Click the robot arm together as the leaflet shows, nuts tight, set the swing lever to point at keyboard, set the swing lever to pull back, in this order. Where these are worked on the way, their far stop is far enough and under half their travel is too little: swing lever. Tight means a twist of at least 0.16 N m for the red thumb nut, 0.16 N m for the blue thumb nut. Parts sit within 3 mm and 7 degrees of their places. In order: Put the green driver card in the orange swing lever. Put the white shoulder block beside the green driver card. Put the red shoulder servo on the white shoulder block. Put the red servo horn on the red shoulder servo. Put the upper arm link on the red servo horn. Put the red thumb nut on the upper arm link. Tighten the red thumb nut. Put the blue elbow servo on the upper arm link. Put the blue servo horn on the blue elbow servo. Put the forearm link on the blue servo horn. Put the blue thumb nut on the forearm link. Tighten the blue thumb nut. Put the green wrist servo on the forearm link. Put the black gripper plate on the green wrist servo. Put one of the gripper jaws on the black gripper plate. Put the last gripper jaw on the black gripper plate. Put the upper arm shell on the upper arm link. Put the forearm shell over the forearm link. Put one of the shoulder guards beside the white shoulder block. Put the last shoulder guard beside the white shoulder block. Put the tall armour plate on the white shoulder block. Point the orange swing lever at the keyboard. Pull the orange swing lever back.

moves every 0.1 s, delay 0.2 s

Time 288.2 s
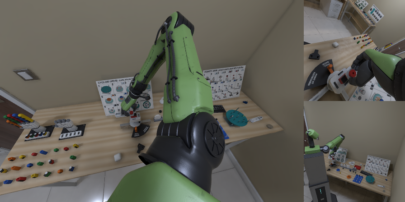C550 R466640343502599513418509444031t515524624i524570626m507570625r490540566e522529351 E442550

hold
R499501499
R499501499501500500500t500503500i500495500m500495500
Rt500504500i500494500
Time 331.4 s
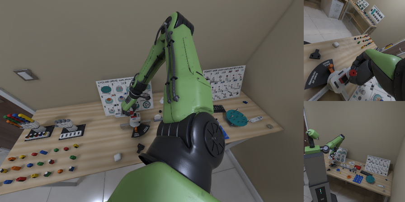C550 R466640343502599513418509444020t515529624i524564625m506563626r490540565e522529351 E442550

R500500500497512500500t500509498m500494498r500500497
R500500501495523501500i500496499
R500500502493529502500t501509498m500495498r500500497
R500500502492530502500
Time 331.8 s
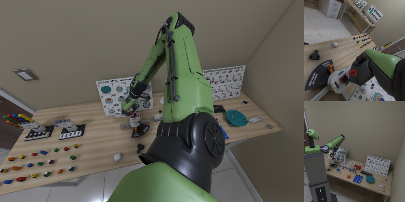C550 R466641343503599510412507453018t514529624i523562625m506562625r490540561e525530351 E442550

R501500502490529503500t502509498r500501497
R501500502489526503500
R501500501492517503500
Rt502506498i499497499m499496498r500501499
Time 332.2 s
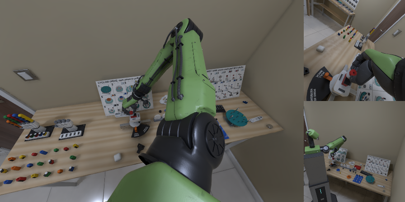C550 R466641343501600496400501493018t514530624i524562625m507563625r490541558e535535351 E442550

Rt500502500i500499500m500498500r500500501
R499501500t500499500i500501500m500501500
Rt500498500i500502500m500502500r500499501
Rt500497500i500503500m500503500
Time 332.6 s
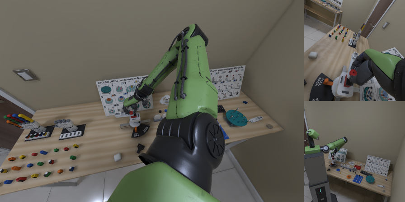C550 R466641343498600491400499503019t514529624i524563625m506563626r490541557e537537351 E442550

Rt500496500i500504500m500504500
Ri500504500m500504500
Ri500503500m500503500r500500504
Rt501499500i500502500m500502500r500499505
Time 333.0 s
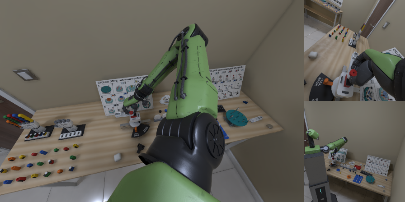C550 R466641343498600491400499503027t514526624i524567625m506567625r490541558e537537351 E442550

Rr500500506
R500499500501497499500r500500504
R500499499507483498500
R499498497512467497500
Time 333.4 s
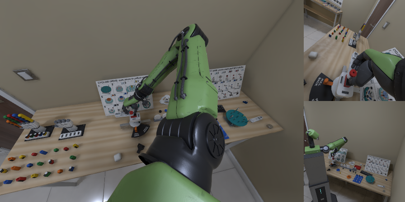C550 R466641344498600491400499503030t515524624i524569625m506570625r490540564e536536351 E442550

R499499496514458497500r500500501
R499500497513459497500t500503500i500496500m500496500
R500501498508473498500t500504500i500495500m500495500
Ri500495500m500495500
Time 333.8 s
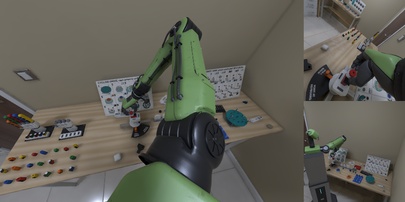C550 R466641343502600508410506458030t515524624i524569625m506570625r490540566e524530351 E442550

Rt500503500i500495500m500495500
Rt500503500i500495500m500495500
Ri500499500m500499500
R499500500t500501500i499498499m500498499
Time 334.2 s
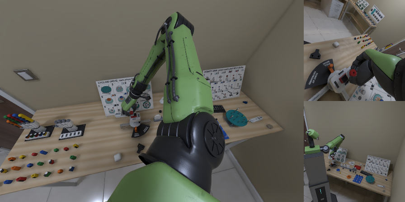C550 R466641343502599513418509444021t515528624i524564626m506564626r490540566e522529351 E442550

Rt501507499i499496499m500495498r500500499
Rt501512497i499493498m500493497r500500497
Rt501509498i499494499m500495498
R500500500499502500500r500500497
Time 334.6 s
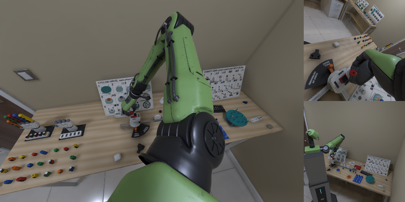C550 R466641343502599513417509444019t515529624i524563626m507563626r490540565e522529351 E442550

R500500500497512500500i499495498r500500497
R500501501495523501500
R500501502493528502500r500500497
R500500502491529503500
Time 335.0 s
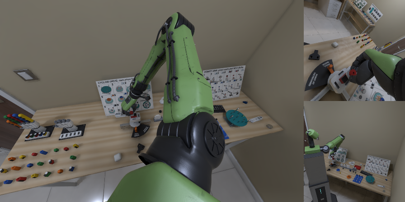C550 R466641343503599510412508454018t515530624i524562625m507563625r490540561e525530351 E442550

R500500502490529503500t502510497i499495499m499494498r500501497
R501500502490526503500t502511497
R501500502493517502500t502508498m499495498r500501498
Rt501506499i499496499m500496499
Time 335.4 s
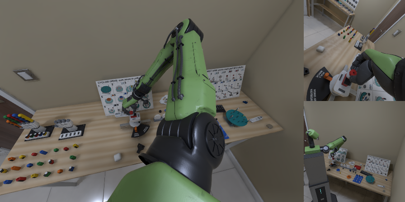C550 R466641343501600496400501493017t514530624i524562625m506563625r490541558e534535351 E442550

Rt500502499i500498499m500499499r500500501
Rt500499500i500501500m500501500
R500500500t500498500i500502500m500502500
Rt500497500i500503500m500503500
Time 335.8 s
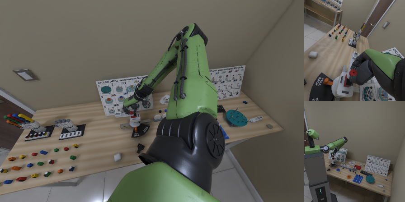C550 R466641344499600491400499503020t515529624i524563626m506564625r490541558e536536351 E442550

Rt500496500i500504500m500504500
Ri500505500m500505500r500499503
Rr500499505
Rr500499506
hold
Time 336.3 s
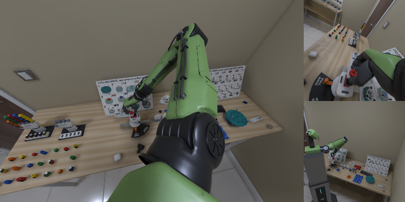C550 R466641344499600491400499503029t514525624i524568626m506569625r490541560e536536351 E442550

R500500500501497500500r500500503
R500499499506483499500
R499499497511468498500
R499499496514458497500
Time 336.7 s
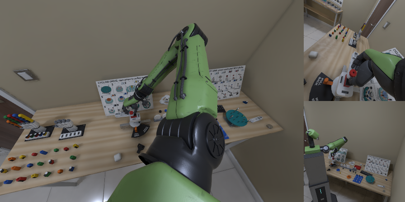C550 R466641344499600493400499499030t514525624i524570626m506570625r490540565e534535351 E442550

R499500497513458496500t501503501i500495500m500495500
R499500498508473497500t501504501i500494500
R500500499503490499500t500505500i500494500m500495500
Rt500506500i500494500m500495500
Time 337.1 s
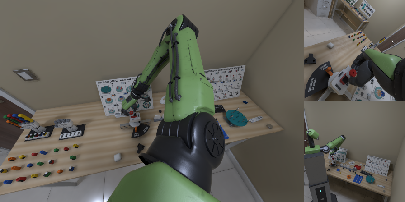C550 R466641343502599512416508447026t515526625i524567626m506567626r490540566e522529351 E442550

Rt500501500i500494500m500495500
R500500500t500501499i499497499m500499499
Rt501507498i499495498m500497498r500500499
Rt502513496i498494497m500495497r500500497
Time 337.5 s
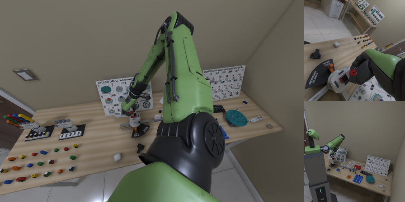C550 R466640343502599513418509444020t515528625i525563626m506563626r490540566e521529351 E442550

R501500500499502500500t502517495i499492497m500493497
R500500500497512501500t501513496i499493498m500495498r500500497
R499500501495523501500t501512497i499492498r500500497
R500500501493529501500t501513497m500494498
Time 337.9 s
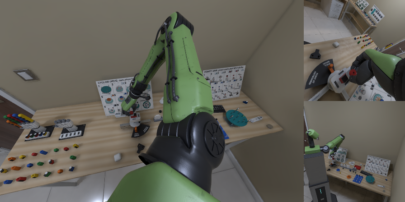C550 R466641343502599512416509446017t515530624i524562625m506563625r490540563e523530351 E442550

R500500502492530502500t503513497r500500497
R500500502490529503500
R501500502489526504500t504514496r500501497
R501500501493517503500i498492498
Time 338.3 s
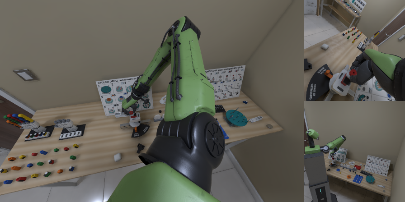C550 R466641343503600500401503483017t514530624i524562626m506563625r490540559e532534351 E442550

Rt503510497i499494498m500495498
R499500500t501503499i499498499m500498499r500499501
Rt500499500i500500499m500501500
Rt500498500i500502500m500502500
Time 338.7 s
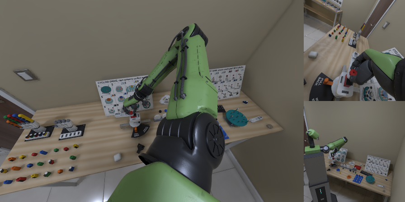C550 R466641343499600492400499503017t514530624i525562626m506563625r490541557e536536351 E442550

Rt500497500i500503500m500504500
Rt500496500i500504500m500504500
R500500500t500496500i500506500m500505500r500500504
Rt501498500r500500505
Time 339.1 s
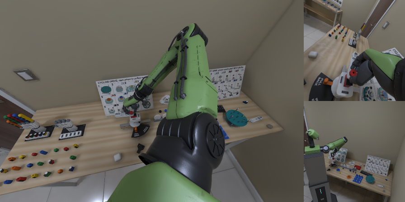C550 R466641344499600492400499503023t514527624i524565625m507566625r490540558e536536351 E442550

Rr500500505
Ri499501500r500500504
R500500500500497500500
R500499499506483499500
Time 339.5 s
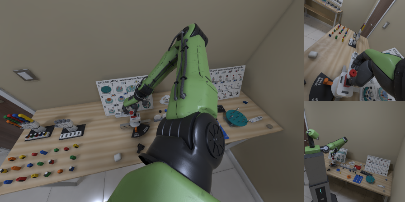C550 R466641344499600492400499503031t515524624i524570626m507570625r490540564e536537351 E442550

R499499497512467497500
R499499496514458496500
R498500497513459496500
R499500498508473498500
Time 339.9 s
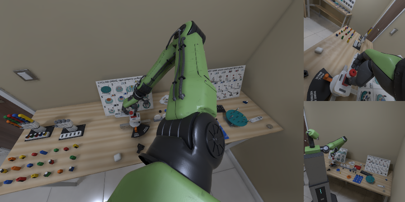C550 R466641343502600503404503472031t515524624i523570625m507570625r490540566e527532351 E442550

hold
hold
hold
hold
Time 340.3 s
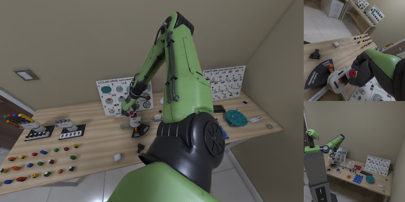C550 R466641343502599513418509444031t515524624i523570625m507570625r490540566e522529351 E442550

hold
hold
R499500499501500500500t500503500i500495500m500496500
Rt500504500
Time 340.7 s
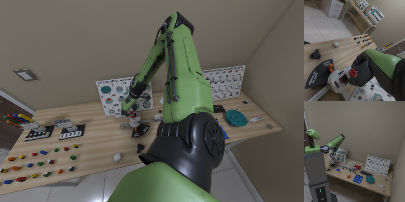C550 R466641343502599513418509444031t515524624i523570625m507570625r490540566e522529351 E442550

Rt500504500i500495500m500495500
Rt500504500i500494500m500495500
Rt500499500i500495500m500495500
Ri500494500m500495500
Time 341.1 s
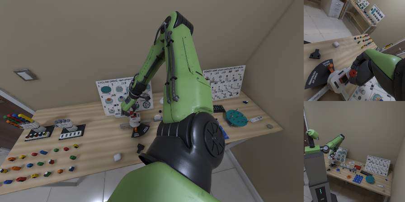C550 R466641343502599514418510444023t515527624i523565626m507565625r490540566e521529351 E442550

Rt500503499i500498499m500499499
R500500501t501509498i499496498m500497498r500501499
Rt501514497i499494498m499495498r500500497
Rt501515497i499492498m499494498r500500497
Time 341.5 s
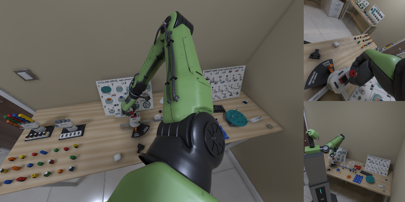C550 R466640343502599514418510444020t515527624i524561626m507562625r490540566e521529351 E442550

R500500500499502500500t501513497r500500497
R499500500498512500500i498491497m500493498r500500497
R499501501496523500500r500500497
R500501501493528501500t501513496r500500497
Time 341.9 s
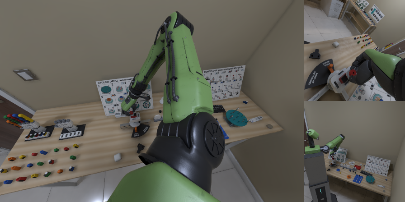C550 R466641343503599513416509447017t515529624i524561626m506562625r490540562e522529351 E442550

R500501502492529502500
R500501503491529503500m500494497r500501498
R501501502490527504500
R501501501493517503500
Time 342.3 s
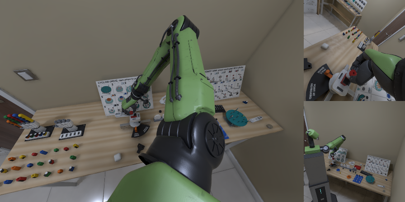C550 R466641343504600502402504483017t514529624i523561625m506561625r490540558e530533351 E442550

Rt502510497i499494498m500496498r500501499
Rt501503499i500498499m500498499r500500499
Rt500499500i500501500m500500501r500499501
R500500500t500498500i500502500m500502500r500499501
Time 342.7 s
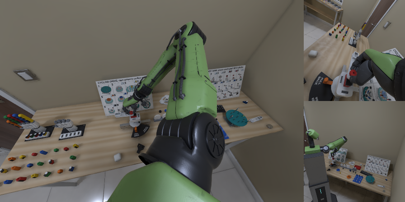C550 R466641343500600493400501503017t514529624i524561625m506562625r490542557e534535351 E442550

Rt500497500i500503500m500503500
Rt500496500i500504500m500504500
Rt501496500i500507500m500506500r500500504
Rt501498501r500499506
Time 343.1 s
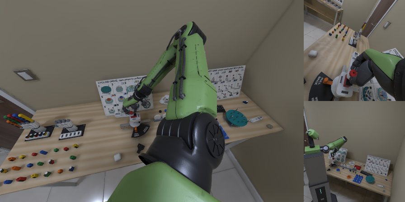C550 R466641343500600493400501503023t513526624i524564625m506564625r490541558e534535351 E442550

Ri500503500m500503500r500499506
Rr500500504
R500500500501498500500t501501500
R500499499505484499500
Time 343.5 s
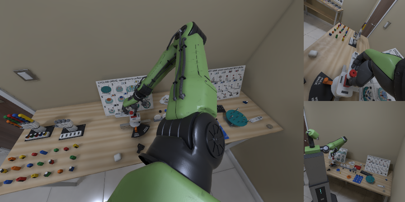C550 R466641343500600493400500503032t514523624i524570625m506570625r490540564e534535351 E442550

R499498498510467498500r500500501
R499499497513458497500
R499500497512458497500t500504500i500495500m500496500
R499501498507473498500t500505500
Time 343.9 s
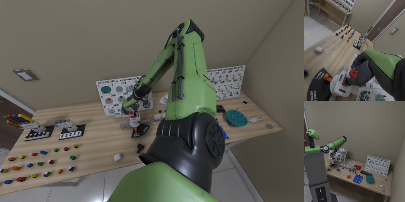C550 R466640343502600504404503472031t515524624i524570625m506570625r490540566e527531351 E442550

R500500499503490499500t500505500i500494500m500495500
Rt500500499i500494500m500495500
Rt500499500i500494500m500495500
Rt500499500i500499500m500495500
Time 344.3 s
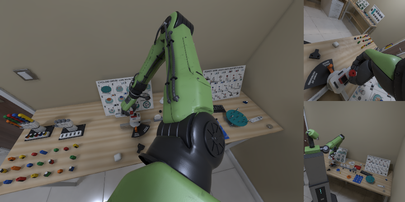C550 R466641343502599514418510444022t515527625i524564626m506565625r490540566e521529351 E442550

Rt500504500i499497499m500499500
Rt501510498i499495498m500498498r500500498
R501500501499502500500t501511497m500497498r500500497
R500501501497512500500i499495498r500500497
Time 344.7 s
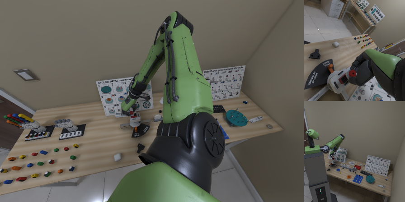C550 R466641343502599514418510444020t515527625i524561626m506562626r490540566e521529351 E442550

R499501501496523501500t500509498i499493498m500495498r500500497
R499501501494529502500r500500497
R500500502492529502500t502511498r500500497
R501500503490529503500t503512497i499494498m499494498r500500497
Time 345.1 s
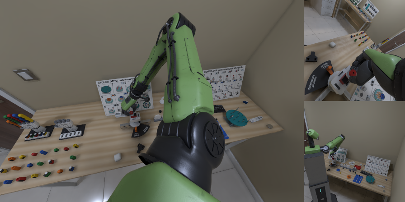C550 R466641343504600509407507463018t514528624i524560625m507562624r490540562e526531351 E442550

R501501502490527503500t503513497i498493498r500501497
R501501501494517502500t503514497i498492498
R500500501498506501500t502510497i499494498m500495498
Rt501503499i500497499m500498499r500499501
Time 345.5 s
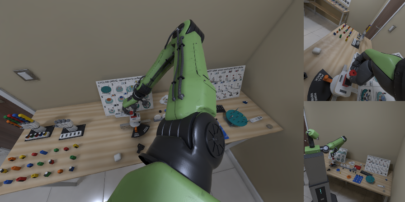C550 R466641343501600494400501501017t514530624i524561626m506562625r490541558e534535351 E442550

Rt500499500i500500499m500501500
R500501500t500498500i500502500m500502500
Rt500497500i500503500m500504500
Rt500496500i500504500m500504500
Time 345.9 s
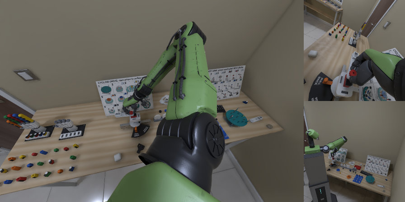C550 R466641344500600493400501503019t514528624i524562625m506562625r490540558e534535351 E442550

Ri500507500m500505500r500500504
Rt501498500r500500505
Rm500503500r500500505
Ri499501500r500500504
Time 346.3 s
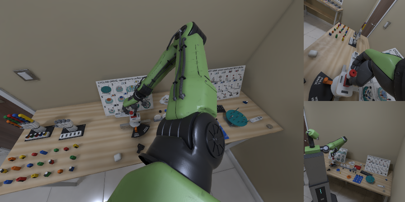C550 R466641344500600494400501503029t514524624i524568625m506568625r490540561e534535351 E442550

R499500499501497500500m500501501
R499499498505483499500
R499498498510468498500
R500498498513458497500
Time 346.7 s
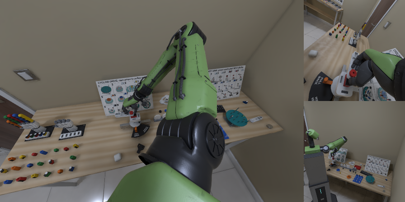C550 R466641343501600495400501499032t515524624i524570626m506570625r490540566e533534351 E442550

R500500497512459497500t500503501i500495500m500495500
R500500498507473498500t500504501m500494500
Rt500505500i500494500m500494500
Rt500506500i500494500m500494500
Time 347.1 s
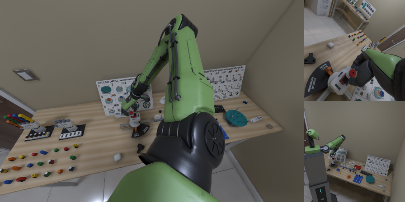C550 R466641343502599513416509447028t515525625i523567626m506567626r490540566e522529351 E442550

Rt500501500i500494500m500494500
Rt500501499i500499499m500499499
Rt501507498i499497499m500497498r500500499
Rt501513496i499495498m500495497r500500497
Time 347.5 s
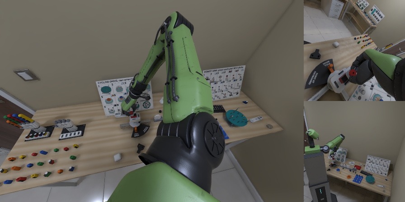C550 R466640343502599513418509444020t515528625i524562626m506562626r490540566e521529351 E442550

R500500500500502500500t502516496i499493498m500493497
R499500500498512500500t501514496r500500497
R499501500496523501500i499492497m500493497r500500497
R499501501493529501500i499493498
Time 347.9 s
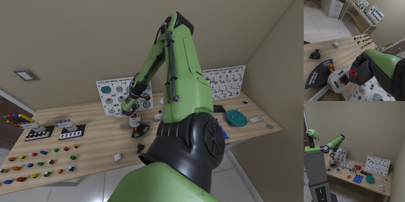C550 R466641343503599513416509446017t515530624i524562625m506562625r490540563e522529351 E442550

R500501502492529502500t502514496r500500497
R500500502491529503500
R501500502490527504500t504514496r500501497
R501501501493517503500
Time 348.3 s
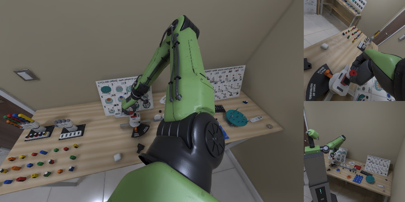C550 R466641343504600502402504483017t514530624i524561625m506561625r490540559e530533351 E442550

Rt503511497i499495498m500495498
Rt500503499i500498499m500498499r500499501
Rt499499500i500501500m500501500
Rt499498500i500502500m500502500
